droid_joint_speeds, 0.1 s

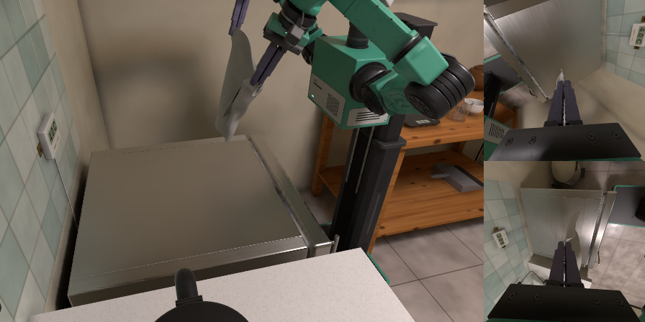R joints 148 21 -109 68 -49 95 137, 421 -16 379, 31 14 -94, -95 5 -31, 2. L joints -30 113 77 108 124 -94 -58, 431 229 333, 36 -30 -88, 88 -20 43, 2. Torso joints 691. Camera 658 911 598, -23 -80 -55, -96 26 2

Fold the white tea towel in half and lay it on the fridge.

[0.04, 0.02, 0.03, 0.00, -0.02, -0.04, 0.01, 1.00, 0.02, -0.14, -0.11, 0.13, 0.01, 0.18, 0.66, 0.99, 0.000]
